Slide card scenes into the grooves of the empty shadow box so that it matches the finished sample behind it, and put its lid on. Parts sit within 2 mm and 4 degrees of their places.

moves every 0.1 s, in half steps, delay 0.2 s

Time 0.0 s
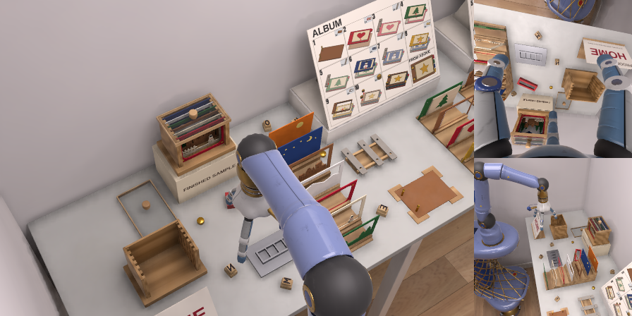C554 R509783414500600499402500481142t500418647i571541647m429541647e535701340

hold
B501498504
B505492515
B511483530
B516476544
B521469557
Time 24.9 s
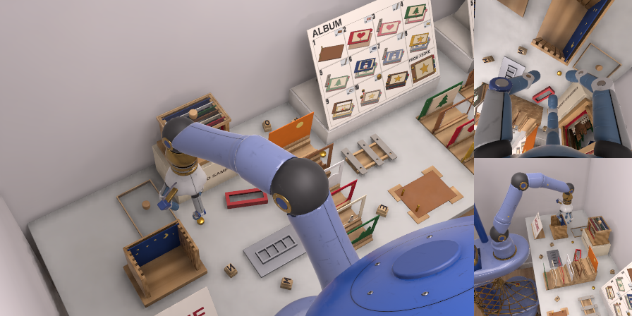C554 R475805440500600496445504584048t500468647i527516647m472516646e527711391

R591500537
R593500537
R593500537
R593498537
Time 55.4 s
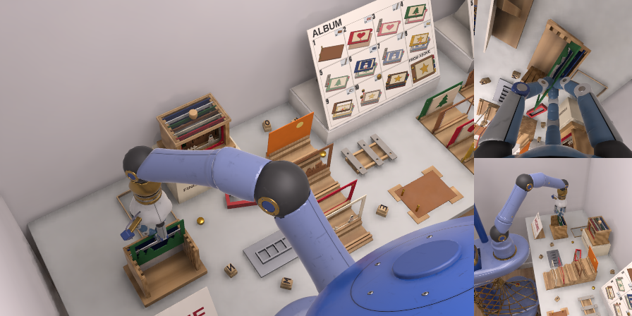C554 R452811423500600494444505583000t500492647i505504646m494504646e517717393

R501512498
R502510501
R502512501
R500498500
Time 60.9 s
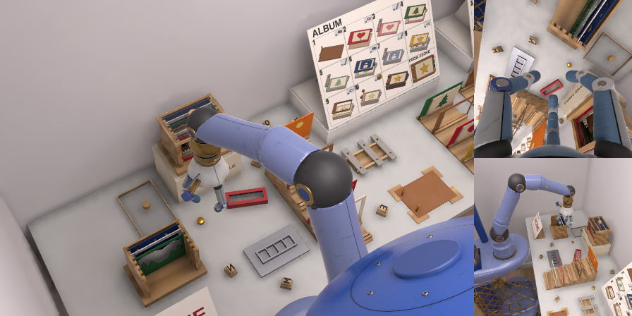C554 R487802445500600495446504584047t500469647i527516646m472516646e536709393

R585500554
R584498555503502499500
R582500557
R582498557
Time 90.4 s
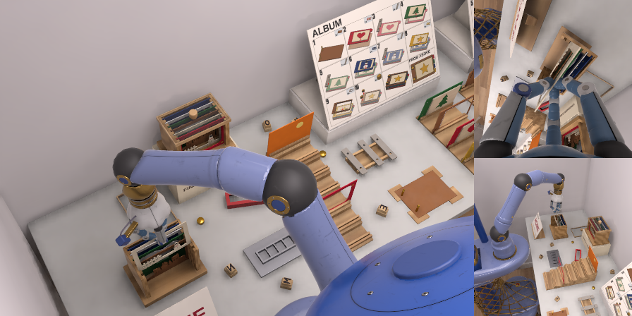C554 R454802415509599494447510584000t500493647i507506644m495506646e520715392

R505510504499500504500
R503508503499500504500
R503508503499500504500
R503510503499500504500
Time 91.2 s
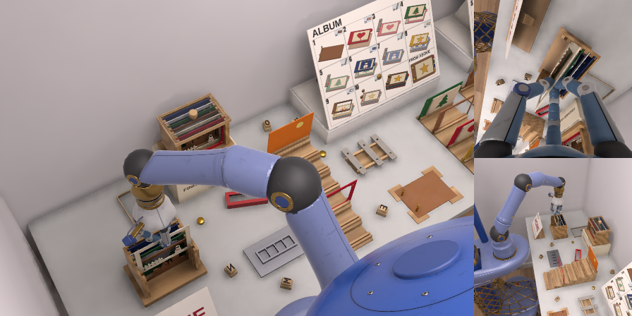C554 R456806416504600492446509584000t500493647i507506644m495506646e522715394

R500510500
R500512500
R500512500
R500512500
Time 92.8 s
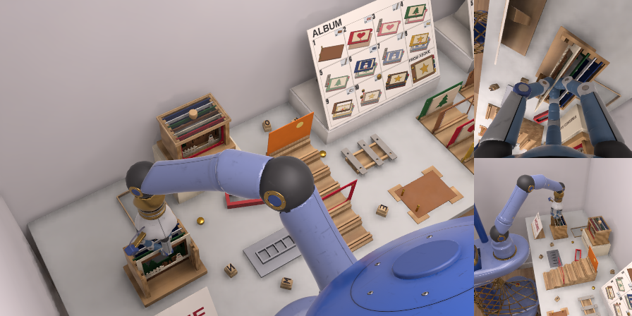C554 R455816416504600492447509584000t500493647i506506644m495506646e519717396

R502512501
R502512501
R500512500
R500510500
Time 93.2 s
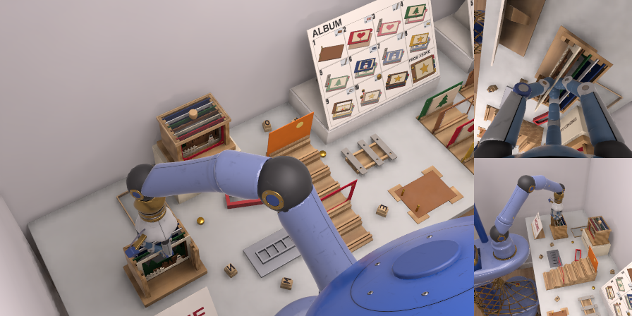C554 R455818416504600492446509584000t500493647i506506644m495506646e518718396

R500508500
hold
hold
Ri489492492m513489490
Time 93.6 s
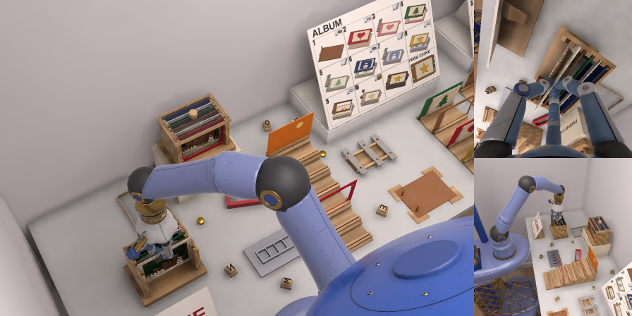C554 R455820416504600492446509584000t500493647i506506644m495506646e518719397

Rt500507497i495496497m506494496
R500498500t500499500i500500501m500500501
Ri501500500m499500500
Rt500499500i501501500m499501500
Rt500499499i502501499m498501499
Rt500497499i503501499m497501499
Rt500489499i508503501m491503500
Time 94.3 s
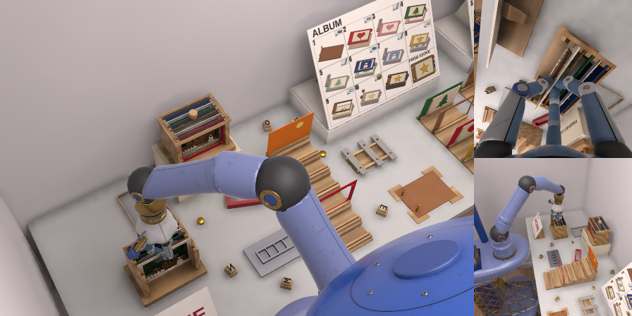C554 R455820416504600492446509584004t500491648i508507645m493507647e518719397

Rt500491500i509503502m491502500
Rt500494500
Rt500499500i503501501m497500500
Rt500499500m498500501
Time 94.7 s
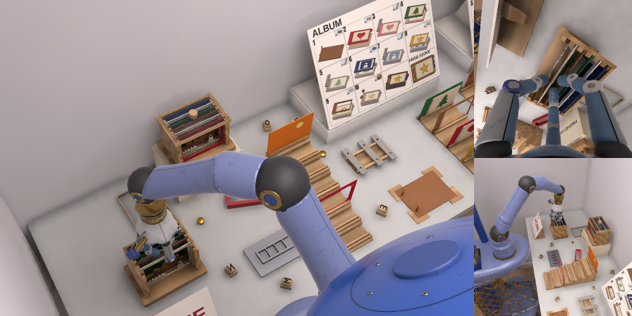C554 R455820416504600492446509584021t500482647i516510646m485509646e518719397

R500494500t500493500i506503500m494503500
R500486500t500488500i510506500m489506500
R504474501t500489500i509505500
R508462503
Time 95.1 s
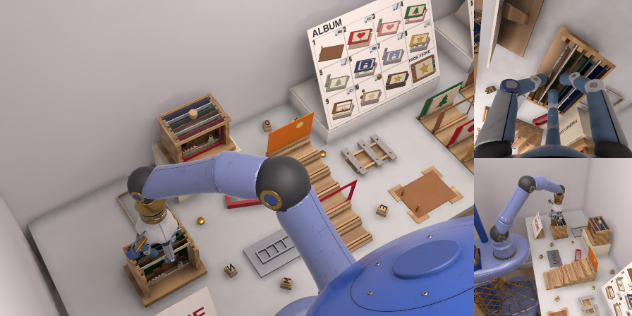C554 R455819416504600492446509584032t500476647i521513646m480512646e518718396

R522454510
R540454518
R564466529
R585484536500500500500
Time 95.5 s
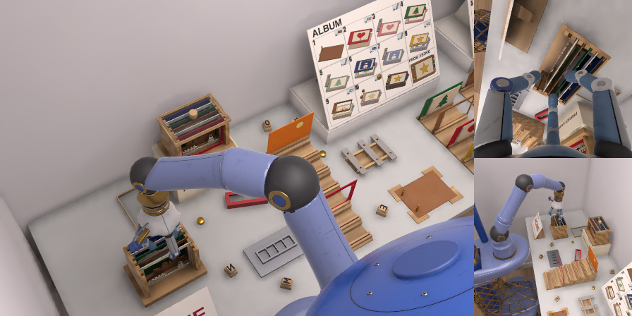C554 R460810418504600492446509584045t500469647i527516647m474515646e524714394

R595494542
R597496543
R595496542503500499500
R595498542
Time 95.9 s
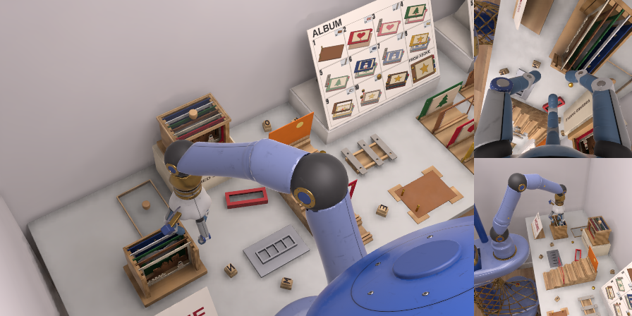C554 R479808426503600492446508584046t500469647i527516647m473515646e535709391

R594498540502500501500
R593498542
R596496540
R594498540503500499500
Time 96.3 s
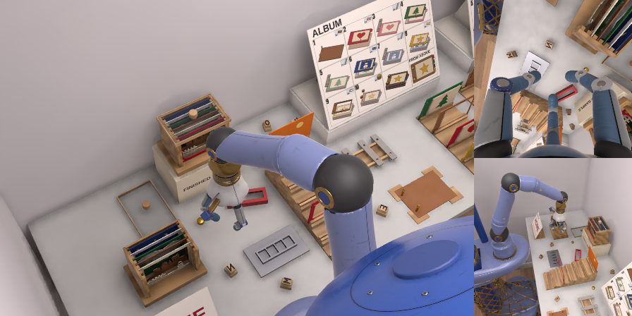C554 R499807435502600494446507584046t500469647i527516647m473515646e544705388

R594500540
R595500542
R595500542502502501500
R597502543
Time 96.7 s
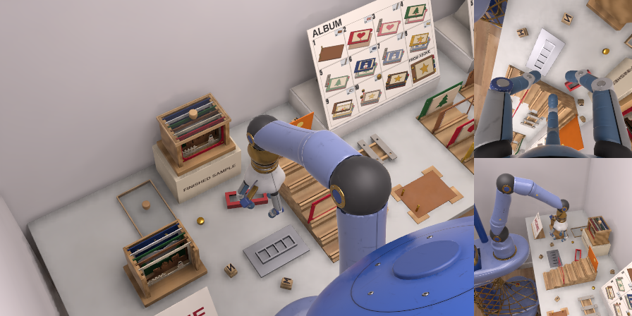C554 R519807444502600495446506584046t500469647i527516647m473515646e549704386

R598500541
R597500543503500499500
R597500543
R596502540e528508523
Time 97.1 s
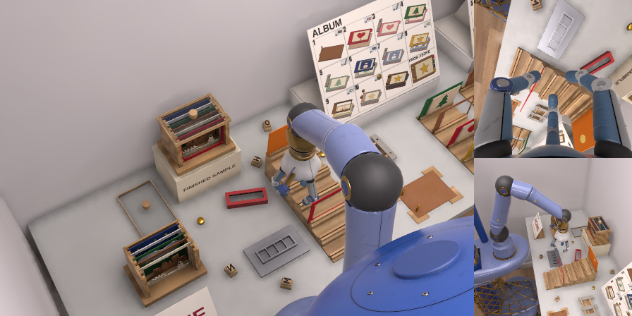C554 R540808453501600496447504585046t500469647i527516647m473515646e554704388

R580520533
R558542523
R531554513
R509552503
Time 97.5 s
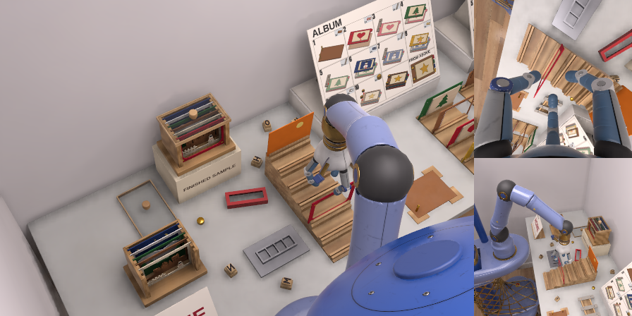C554 R557812460501600496447504585046t500469647i527516647m473515646e559707395

R501540498
R499526497
R500512500
hold
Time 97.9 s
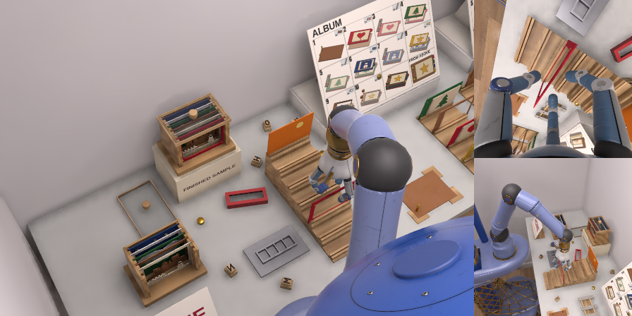C554 R558821461501600496447504585046t500469647i527516647m473515646e559709400

hold
Rt500502500i499499500
Rt500505500i496497500m504498500
Rt500505500
Rt500505500i496498500m504498500
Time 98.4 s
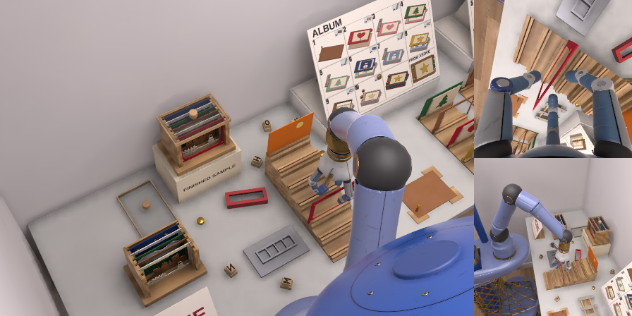C554 R558821461501600496447504585043t500471647i526515647m474515646e559709400

Rt500505500i496498500m504498500
Rt500505500i496498500m504498500
Rt500505500i496498500m504498500
Rt500505500i496497500m504498500
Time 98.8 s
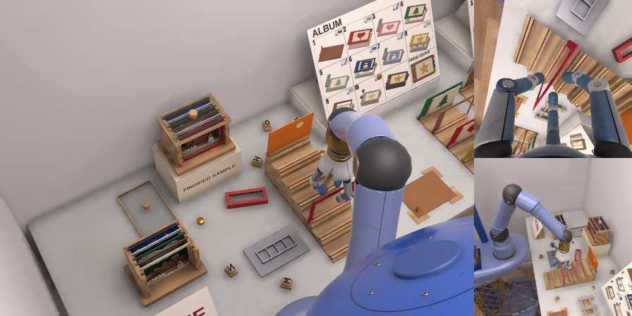C554 R558821461501600496447504585032t500477647i521512647m479513646e559709400

Rt500505500i496497500m504498500
Rt500505500i496497500m504497500
Rt500505500i496498500m504497500
Rt500505500i495498500m504497500
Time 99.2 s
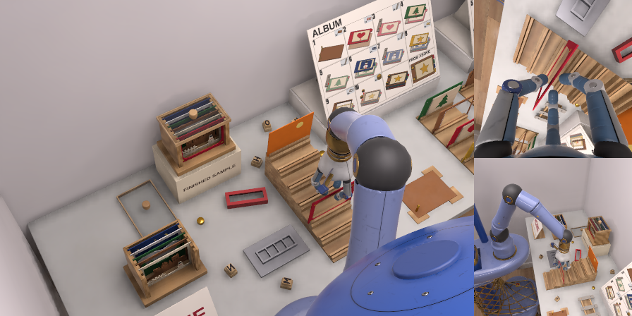C554 R558821461501600496447504585021t500483647i517509647m483510646e559709400

Rt500505500i495498500m504498500
Rt500505500i495497500m504498500
Rt500505500i495497500m504498500
Rt500505500i495497500m504497500
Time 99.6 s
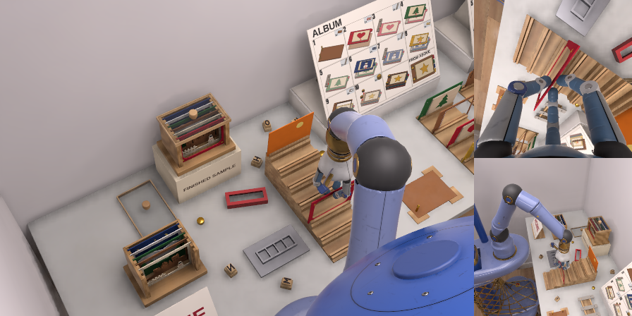C554 R558821461501600496447504585009t500490647i511507647m488507647e559709400

Rt500500499i500499500m504497500
Rm505497500
Rt500500499m506496499
Rt500503499i496498498m502498498
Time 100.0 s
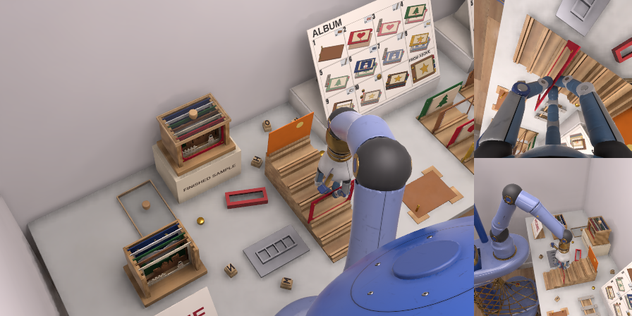C554 R558821461501600496447504585006t500490647i510506647m491506647e559709400

Rt500509496i490494495m507495495
Rt500514493i484491491m512492491
Rt500515492i485490490m514490490
Ri487490491m514490490
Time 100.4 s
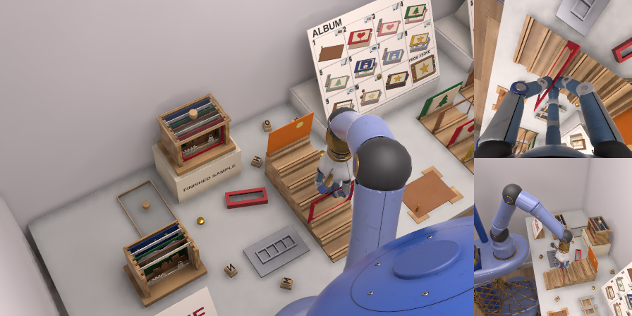C554 R558821461501600496447504585001t500491647i506505646m493505646e559709400

Ri488490491
hold
Rm513490490
hold
R500496500
R498490499
R498476499t500513493i489489492m512489491
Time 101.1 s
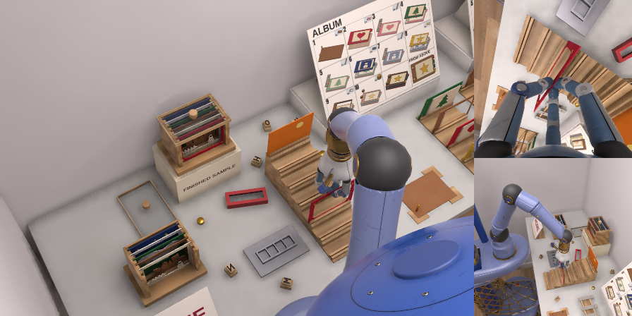C554 R558821461501600496447504585000t500492646i506505646m494504646e559709400

R498464499
R499450502
R499438502
R500424500
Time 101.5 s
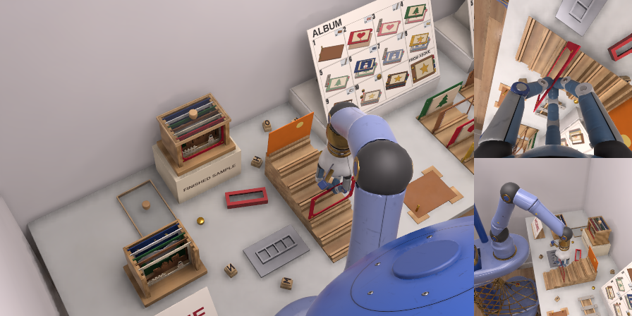C554 R558814461502600497447504585000t500492647i506504646m494504646e559707396

R498412499
R486410493
R464414483t500514492i490488491m511489491
R438438472
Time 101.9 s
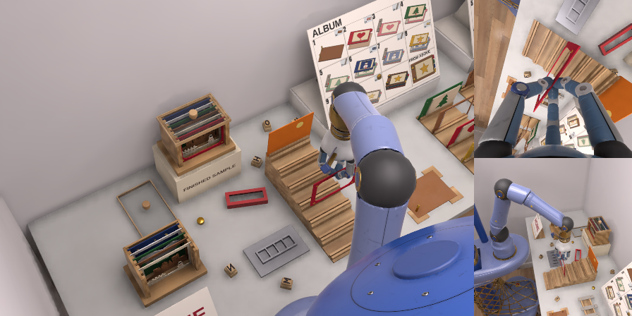C554 R557796460501600497447503585000t500491647i506504646m494504646e558704388

R418470462499500497500
R407492456
R404498453
R405500451500498500500
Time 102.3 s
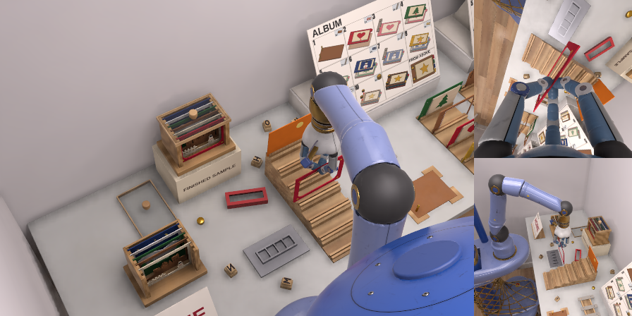C554 R541788453503600497447504585000t500491647i506504645m494504645e555702380

R406502454i491489492m510489492
R403500455498500499500
R403498457498500499500
R403500457
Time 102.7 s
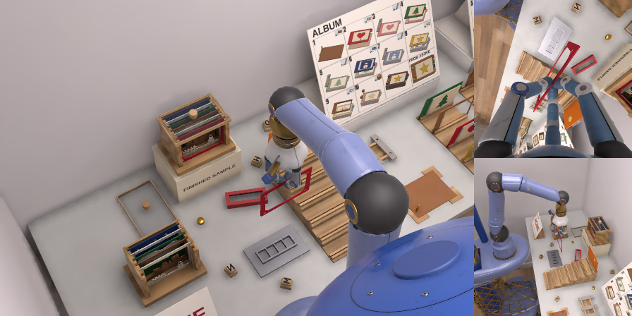C554 R521788443504600497446505584000t500491647i506504645m494504646e552701376

R405500458500500500500
R407500456501500498500i492488493
R407500456
R409500457500498500500
